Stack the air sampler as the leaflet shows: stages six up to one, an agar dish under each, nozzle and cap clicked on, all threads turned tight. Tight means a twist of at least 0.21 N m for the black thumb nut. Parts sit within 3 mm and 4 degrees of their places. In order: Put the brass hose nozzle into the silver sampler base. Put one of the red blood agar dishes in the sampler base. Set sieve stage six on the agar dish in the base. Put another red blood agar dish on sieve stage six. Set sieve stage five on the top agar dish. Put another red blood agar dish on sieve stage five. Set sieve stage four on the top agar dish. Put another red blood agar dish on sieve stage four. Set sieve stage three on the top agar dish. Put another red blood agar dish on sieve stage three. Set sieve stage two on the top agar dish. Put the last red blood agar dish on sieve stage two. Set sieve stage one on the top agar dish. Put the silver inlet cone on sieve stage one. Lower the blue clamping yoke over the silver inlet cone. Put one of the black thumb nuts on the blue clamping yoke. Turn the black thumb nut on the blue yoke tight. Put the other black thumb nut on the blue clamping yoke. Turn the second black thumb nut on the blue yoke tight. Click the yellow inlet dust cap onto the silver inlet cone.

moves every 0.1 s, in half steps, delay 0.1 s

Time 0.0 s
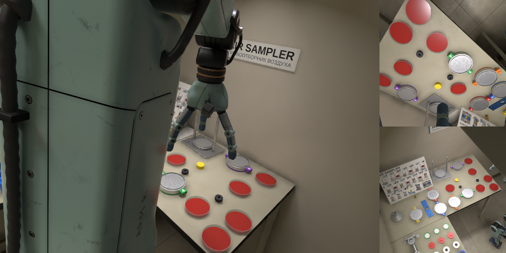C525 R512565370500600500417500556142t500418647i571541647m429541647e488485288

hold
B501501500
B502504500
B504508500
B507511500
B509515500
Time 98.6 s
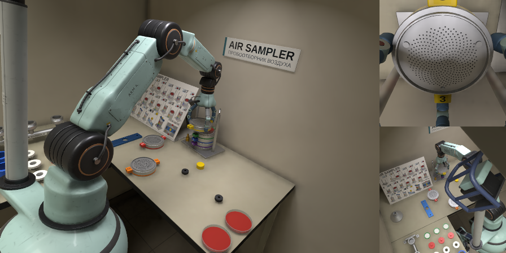C525 R525609493499600500481500598111t500436647i555532647m445532647e479515427

hold
R508500507
R519502514
R525504521
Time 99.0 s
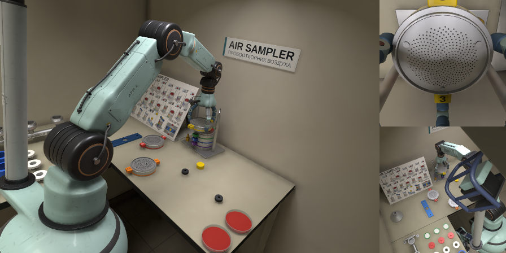C525 R526609494499600500481500598111t500436647i555532647m445532647e479516427

R526504523
R524506522
R520508517500502500500
R512512510
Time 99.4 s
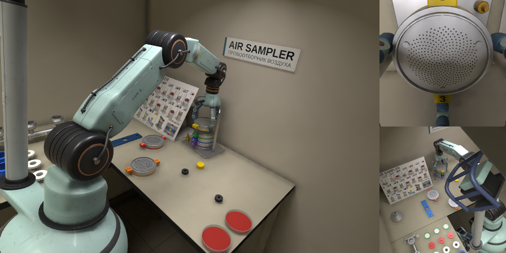C525 R532611499499600500482500598111t500436647i555532647m445532647e483522431

R503514503
R500516500
R500516500
R500516500
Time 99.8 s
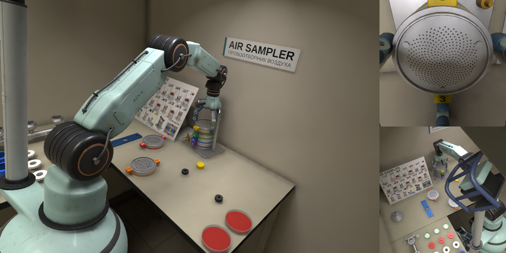C525 R533614500499600500482500598111t500436647i555532647m445532647e484525433

R500514500i480486500m520487500
R500508500
hold
hold
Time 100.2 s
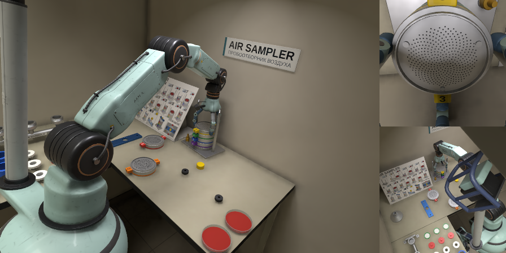C525 R533617500499600500482500598111t500436647i555531647m445531647e484526433

R498500499t500512501i485490501m515491501
Rt500504501i495497501m505497501
R500500500t500499500i501501500m499501500
Rt500497500i503502500m497502500
Rt500496500i504502500m496502500
hold
Rt500497500
Rm499501499
Ri501501499
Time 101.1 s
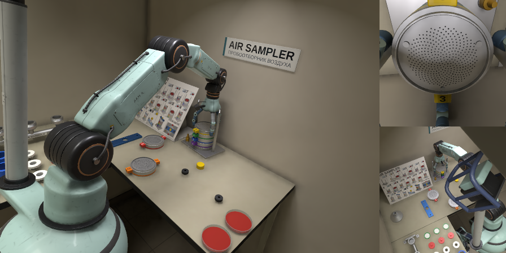C525 R533617500499600500482500598122t500430647i560534647m441534648e484526433

Rm499501499
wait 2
R500486500
R500468500
R499446496
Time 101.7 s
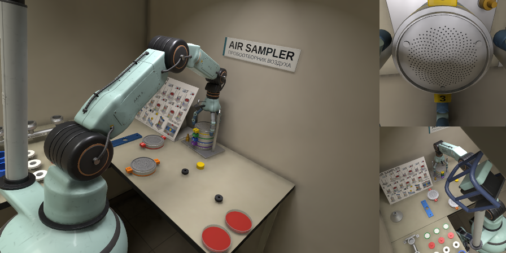C525 R533616500499600500482500598124t500430647i560535646m440534647e484525433

R501430492t500507499i494497500m505497500
R503424476t500504500i497498501m503499501
R507432458500502500500t500508501i490494502m510494502
R510458434500504500500t500502500i496498500m504498500
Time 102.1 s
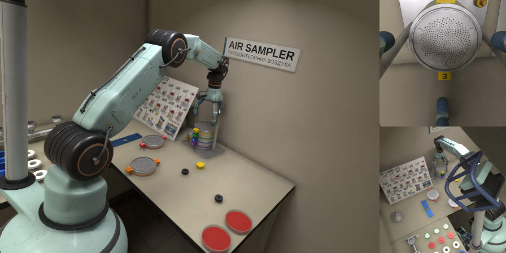C525 R533602497499600500482500598116t500434647i557533647m442533647e482520429

R513484414499504502500
R514510404499504502500t500500499i499499499m501500499
R516528398498506499500t500502499i499499499m502499499
R518534397498506499500t500503500
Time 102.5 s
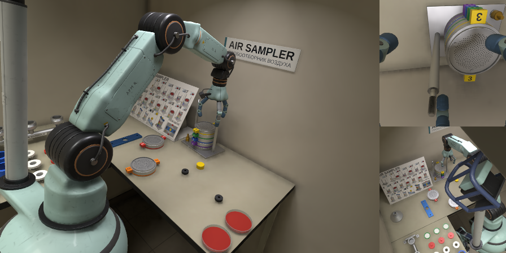C525 R536597480499600501485499599108t500437647i553530647m447530647e480509418

R516534396498504499500t500503500i496498500m504498500
R516536398498504499500t500510500i486492500m513492500
R516536396500506500500t500502500i500501500m499500500
R518536399500506500500i503502500m497502500
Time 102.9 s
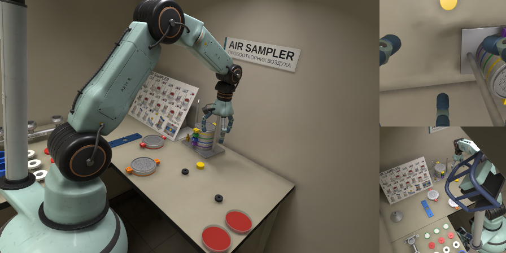C525 R539605457500600500489500599097t500442647i548527647m452528647e479502409

R516536396498506499500
R516536398498506499500t500498500
R516536396498506499500
R518536397498504499500
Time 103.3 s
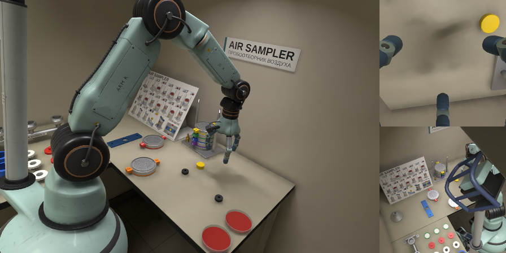C525 R542613434499600501494499600101t500441647i550529647m450529647e480500401

R518536397498504499500
R516536396498506499500
R516536396498506499500
R516534396498506499500
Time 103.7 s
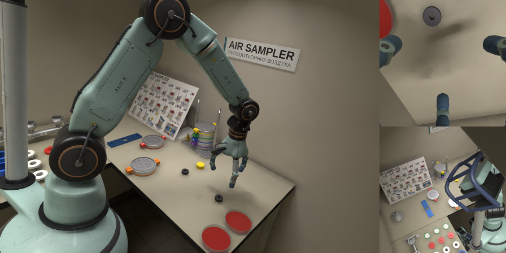C525 R546621412499600501498499600101t500441647i550529647m450529647e484499395

R515534400
R514532410498504499500
R512528424498504499500
R509518444500504500500
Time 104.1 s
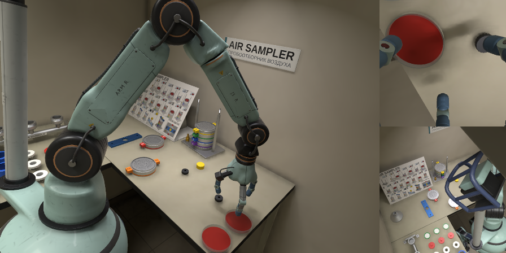C525 R549628390499600500501500600101t500441647i550529647m450529647e490502389

R506512460
R504506480
R501502496498500499500
hold
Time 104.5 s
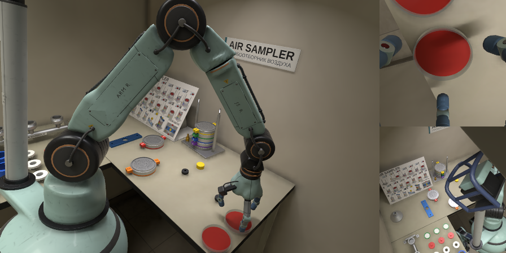C525 R550631381499600501503499600101t500441647i550529647m450529647e493503385

hold
R503512503
R508522507501500498500
R510530507
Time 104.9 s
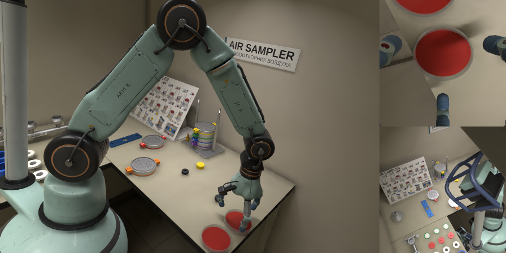C525 R550632381500600500503500600101t500441647i550529647m450529647e494504385

R507532504
R504530501
R502526501
hold
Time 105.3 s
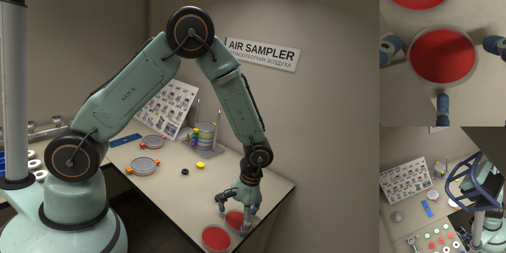C525 R552639382500600500503500600101t500441647i550529647m450529647e499507386

R500504500
hold
Rt500513500i490494500m510494500
hold
Rt500502500i499500500m500499500
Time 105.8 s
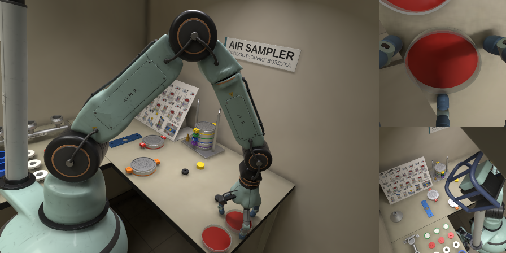C525 R552641382500600500503500600098t500443647i549529647m451529647e500508386

Rt500501500i496498500m504498500
Rt500508499i488493499m512493499
Rt500517497i479487496m521488496
Rt500515498
hold
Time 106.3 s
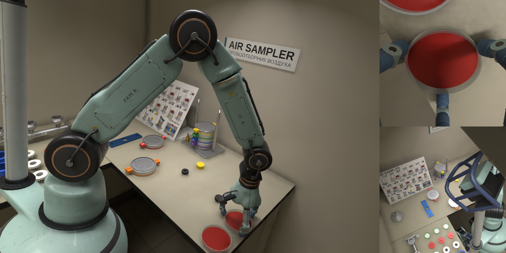C525 R552641382500600500503500600084t500450646i543525647m457525646e500508386

Ri481489497m518490497
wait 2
R499486502
R496472505
R492462518
R487460536
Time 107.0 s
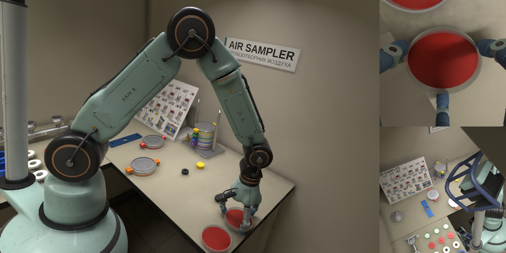C525 R552638383501600500503500600084t500450646i543525647m457525646e498507386

R477462560500496500500
R468468580500494500500
R465468592500494500500
R463468595500494500500
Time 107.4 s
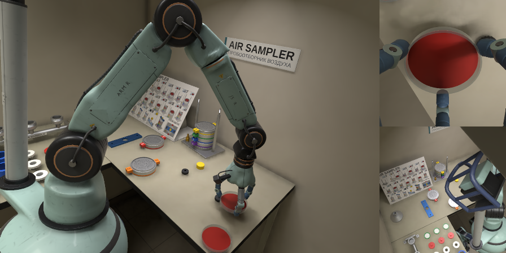C525 R548631392501600500501500600084t500450646i543525647m457525646e489502391

R463466595499494502500
R463466595501494503500
R463466595502494501500
R463468595502494501500
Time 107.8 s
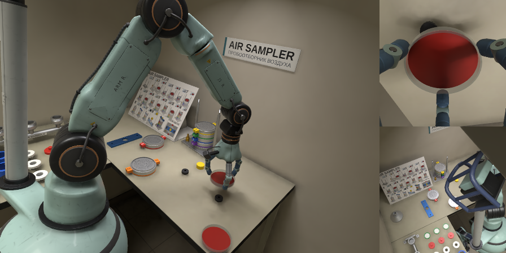C525 R540623416501600499496501600084t500450646i543525647m457525646e481498397

R463466597502494501500
R463466595502494501500
R464468593502494501500
R464468593500494500500i480490497
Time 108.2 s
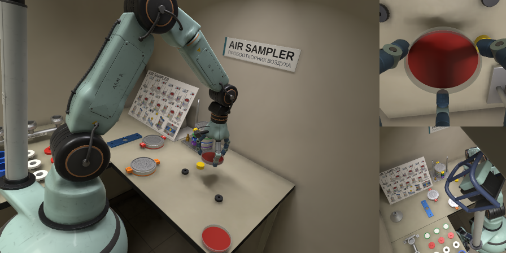C525 R532615437501600500492500600084t500450646i543525647m457525646e474497401

R463466595499494502500
R463466595501494503500
R464468593502494501500
R466468594502494501500
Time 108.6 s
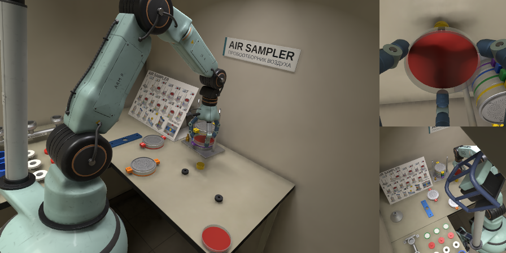C525 R524608458501600499487501599084t500450646i543525647m457525646e471498407

R475474597502496501500
R489482599502496501500
R510494593502496501500
R529506581502496501500
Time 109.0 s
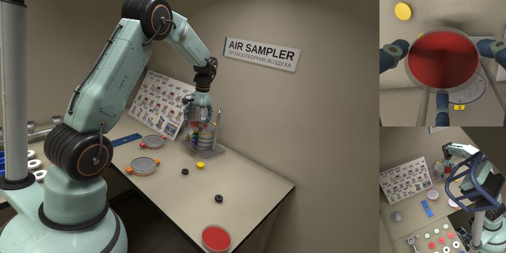C525 R519602479501600500484501599084t500450646i543525647m457525646e472503416

R540516565
R544520554
R538518539
R528512524
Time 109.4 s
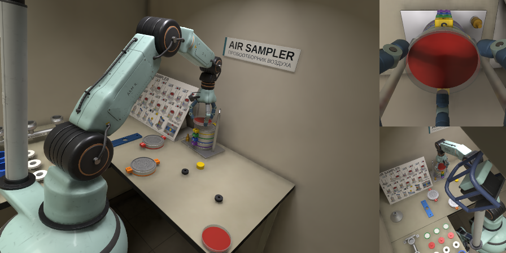C525 R526605494500600500482500598084t500450646i543525647m457525646e479515427

R513506511
hold
R500500500
hold
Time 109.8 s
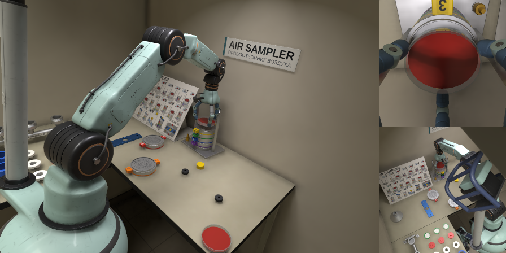C525 R530607497500600500482500598084t500450646i543525647m457525646e481519430

R500502500
R502510501
R503520499
R503522499
R500518500
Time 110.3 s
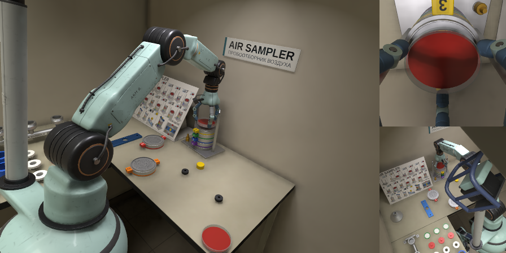C525 R530609497500600500482500598084t500450646i543525647m457525646e482520430

R500510500
hold
R500500500
hold
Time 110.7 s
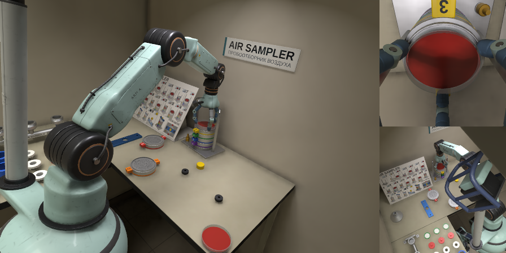C525 R530611497500600500482500598084t500450646i543525647m457525646e482521430

Rt500511499i486492498m514493498
Rt500504500i495497500m505498500
Rt500499500i501501500m499500500
Rt500497500i503502500m497501500
Rt500495500i504502500m496502500
Rt500493500i506503500m495503500
Rt500495500i504502500
Rt500498500i502501500m498502500
hold
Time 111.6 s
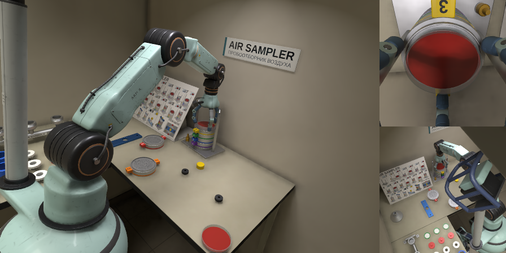C525 R530611497500600500482500598098t500443647i550529647m451528647e482521430

hold
R500488500
R497474497
R488466490
R477466480
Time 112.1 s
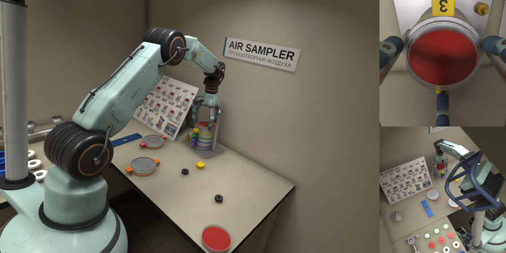C525 R530609497501600500482500598098t500443647i550529647m451529647e481519430

R458478466
R444492453
R433500441497500501500
R426504437t500494500i505503500m495503500
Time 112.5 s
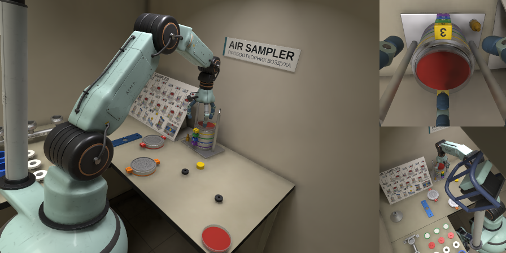C525 R522604490501600501482499598098t500443647i550529647m451529647e475510423

R423512433t500486500i512507500m487507500
R421518433
R423526438500502500500
R425534438499504502500t500497500
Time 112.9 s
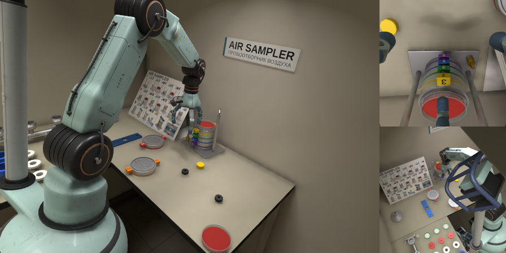C525 R505606476501600500482500598121t500432647i559534647m441534647e466499412

R427540439
R427542439497504501500
R428542443
R426544441499504502500
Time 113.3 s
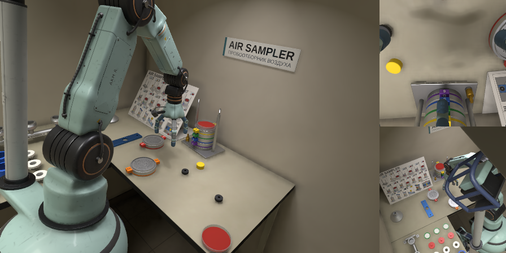C525 R489614463500600500485500599127t500428647i561535647m438536647e459493405

R428542442
R430542444500502500500
R440536452500502500500
R450530459499502502500
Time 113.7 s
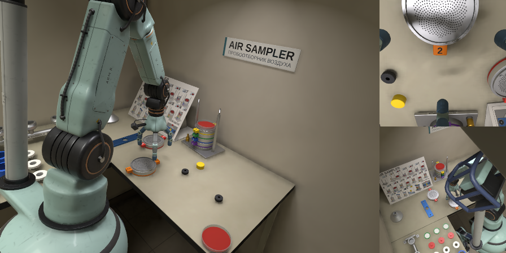C525 R473624450501600500487500599127t500428647i561536647m438536647e455491401

R464522470497502501500
R475514479
R487508489
hold
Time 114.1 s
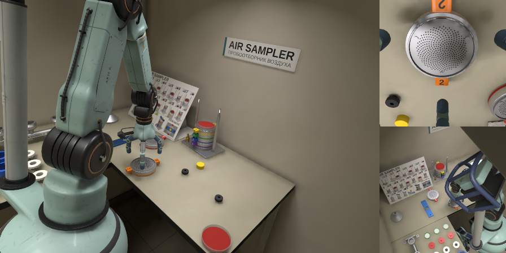C525 R464629443500600499488501599127t500428647i561536647m438536647e454491401

hold
hold
R509506505502502501500
R516514509
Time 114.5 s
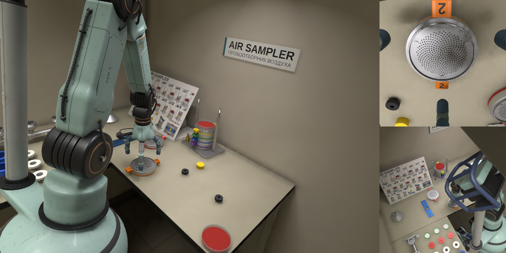C525 R464629443500600499488501599127t500428647i561536647m438536647e454491401

R517522512
R515526511
R511530506
R504530501
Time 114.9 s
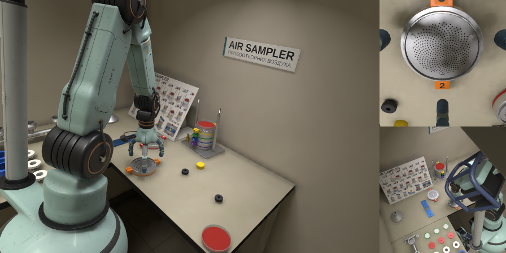C525 R467633445500600500489500599127t500428647i561536647m438536647e456493407

R500526500
R500522500
R500514500
hold
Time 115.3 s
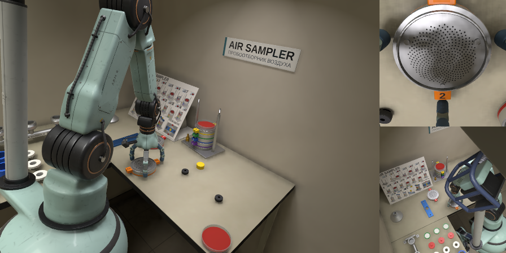C525 R468639445500600500489500599127t500428647i561536647m438536647e459496412

hold
Rt500507500i495497500m505497500
Rt500513500i490494500m510494500
Rm510494500
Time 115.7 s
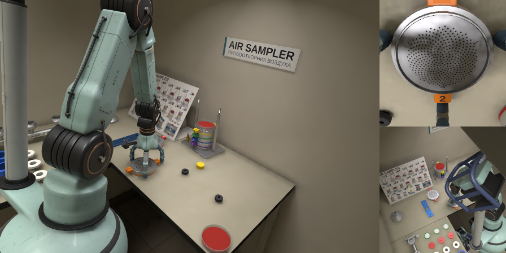C525 R468640445500600500489500599121t500432647i559534647m440534647e459497413

Rt500501501i497498501m504498501
Rt500506501i488492502m511494502
Rt500514501i479487501m520489501
Rt500516500i478487500m521488500
Rm520489500
hold
Ri479487500
hold
R500498500
R500486500
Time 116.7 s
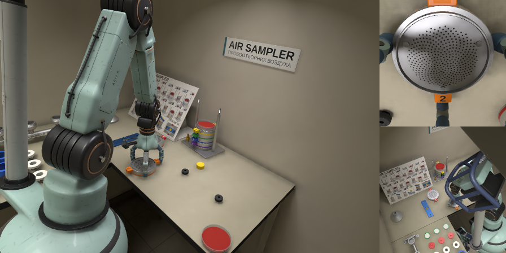C525 R468640445500600500489500599111t500436647i555532647m445531647e459497413

R503472503
R515456511
R530444524500498500500
R546440540
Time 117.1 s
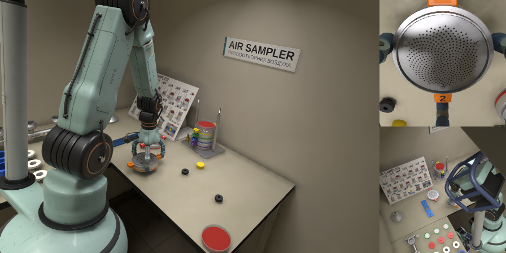C525 R470633447500600500489500599111t500436647i555532647m445531647e457494408

R560440550500496500500
R568438557500496500500
R570438558500496500500
R568440555500496500500
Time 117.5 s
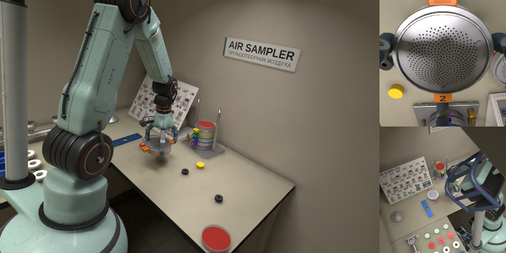C525 R483619458500600500486500599111t500436647i555532647m445531647e458493404

R568438557500496500500i479486500
R570444558500496500500
R571454560
R569466560501498498500
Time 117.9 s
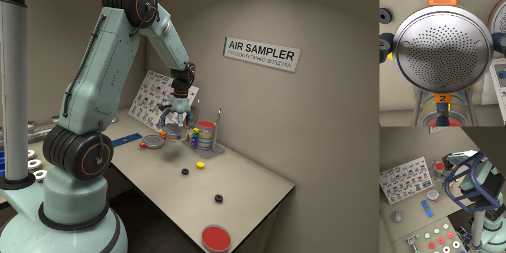C525 R498607470499600500483500599111t500436647i555532647m445531647e462495407

R567480559
R566492557
R566498557
R561500553
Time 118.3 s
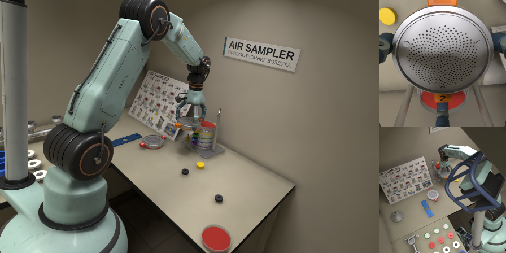C525 R513603483499600500482500598111t500436647i555532647m445531647e469502416

R556500547
R545498537
R528498526i480485500
R513500512
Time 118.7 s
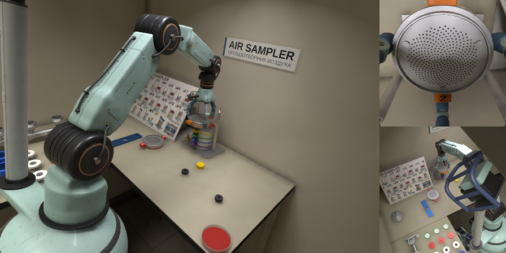C525 R524603492499600500482500598111t500436647i555532647m445531647e477512424

hold
hold
hold
hold
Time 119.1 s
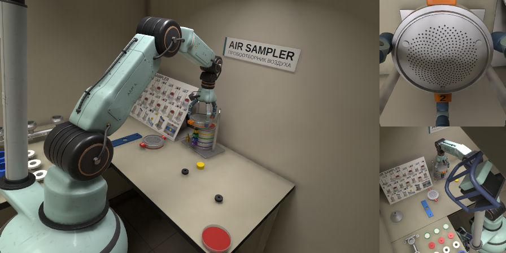C525 R525604493500600500482500598111t500436647i556531647m446531647e478513426

R508500507
R517500514
R523502520
R528504524
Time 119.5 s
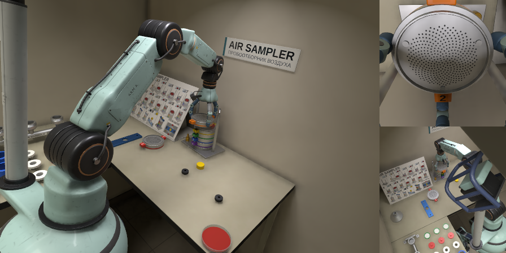C525 R528604495500600500482500598111t500436647i556531647m446531647e479515427

R526506523
R522508517
R512512510
R503516503
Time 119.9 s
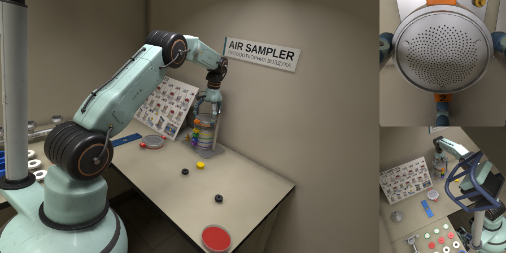C525 R532605499500600500482500598111t500436647i556531647m446531647e483522431

R499516502
R500516500
R500516500
R500514500
